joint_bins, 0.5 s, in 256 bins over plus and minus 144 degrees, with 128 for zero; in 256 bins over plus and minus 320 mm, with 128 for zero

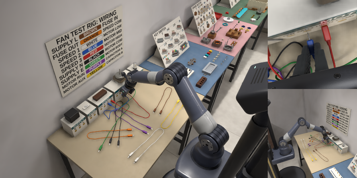R joints 8 54 64 5 41 -11, 700 -83 854, 38 0 -93, 0 -100 0, 11. Torso joints 448. Base. Camera -7 726 1906, 45 -58 -68, -79 -61 0

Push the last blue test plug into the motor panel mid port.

128 130 123 128 130 129 0 128 128 128 128
